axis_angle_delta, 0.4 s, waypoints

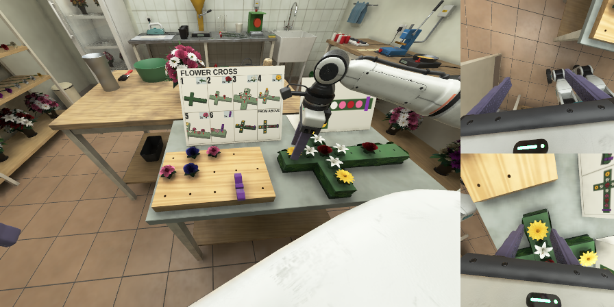R 384 -405 53, 0 0 -100, 73 -69 0, 62. L 352 308 175, 0 0 -100, 0 -100 0, 128. Base. Head -26 46. Camera 142 -35 429, 62 -30 -73, -44 -90 0

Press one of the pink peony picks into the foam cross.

right position: 1.6 4.9 5.4; rotation: -0.44 0.75 0.49 0.2
left position: 0.0 0.0 0.0
head: 0.1 0.0
